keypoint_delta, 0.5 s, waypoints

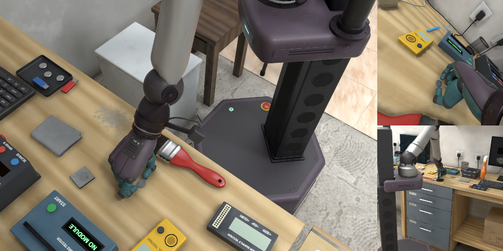R -99 724 368, 0 100 0, -61 0 -80, 12, tips 17 27 106, 18 65 107, 6 43 74, -10 40 66, -21 39 60. Camera 719, 1 81 59, 100 -1 0

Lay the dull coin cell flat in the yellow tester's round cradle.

R500502500497500495505500506t501505500i500496501m500500500r500500500l500500500
